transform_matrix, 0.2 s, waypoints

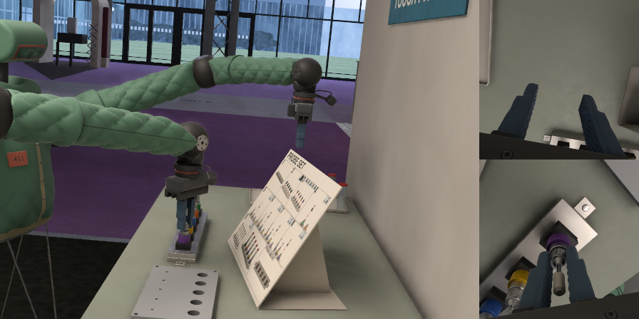R 713 -116 926, 0 0 -100, -26 -97 0, 16. L 873 329 1092, 0 0 -100, 30 -95 0, 46. Base. Camera 1301 -1466 1375, -32 93 -19, 94 34 8
right matrix: 0.967 -0.256 0.001 0.713 -0.256 -0.967 0.003 -0.116 0.000 -0.003 -1.000 0.926; gripper: 0.016
left matrix: 0.953 0.303 -0.002 0.873 0.303 -0.953 -0.001 0.329 -0.002 0.001 -1.000 1.092; gripper: 0.046
base: 0.000 0.000 0.000

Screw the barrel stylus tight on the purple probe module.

right matrix: 0.845 -0.535 0.000 0.713 -0.535 -0.845 0.001 -0.115 0.000 -0.001 -1.000 0.926; gripper: 0.000
left matrix: 0.951 0.311 0.004 0.873 0.311 -0.950 0.007 0.330 0.006 -0.006 -1.000 1.092
base: 0.000 0.000 0.001
